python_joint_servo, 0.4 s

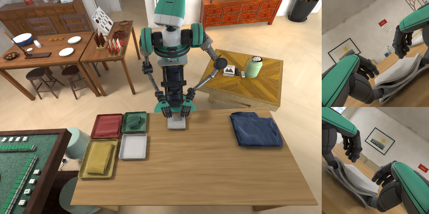R joints 1 8 -21 95 -11 -6 17, 541 -49 38, 68 24 -70, 65 24 72, 35, tips 15 21 124, 21 71 125, 4 71 125, -12 71 122, -28 73 109. L joints 48 42 -89 95 -56 -44 118, 547 59 44, 67 -25 -70, -65 24 -72, 32, tips 15 -23 124, 21 -70 125, 4 -70 125, -13 -70 121, -28 -73 109. Torso joints 290. Base. Camera 1277 -18 1108, -61 -8 -79, -1 100 -9
right.servo_j([0.011, 0.137, -0.364, 1.650, -0.190, -0.096, 0.291])
right.gripper.move(0.035)
right.move_thumb(0.015, 0.021, 0.124)
right.move_index(0.021, 0.071, 0.125)
right.move_middle(0.004, 0.071, 0.125)
right.move_ring(-0.012, 0.071, 0.122)
right.move_little(-0.028, 0.073, 0.109)
left.servo_j([0.838, 0.725, -1.549, 1.660, -0.978, -0.762, 2.063])
left.gripper.move(0.032)
left.move_thumb(0.015, -0.023, 0.124)
left.move_index(0.021, -0.070, 0.125)
left.move_middle(0.004, -0.070, 0.125)
left.move_ring(-0.013, -0.070, 0.121)
left.move_little(-0.028, -0.073, 0.109)
torso.move(0.290)
base.move(0.000, 0.000, 0.000)

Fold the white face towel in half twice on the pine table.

right.servo_j([0.027, 0.134, -0.368, 1.648, -0.187, -0.108, 0.292])
right.move_thumb(0.015, 0.021, 0.125)
right.move_little(-0.028, 0.072, 0.109)
left.servo_j([0.842, 0.724, -1.547, 1.661, -0.971, -0.759, 2.058])
left.gripper.move(0.033)
left.move_index(0.021, -0.071, 0.126)
left.move_ring(-0.013, -0.071, 0.121)
left.move_little(-0.028, -0.072, 0.109)
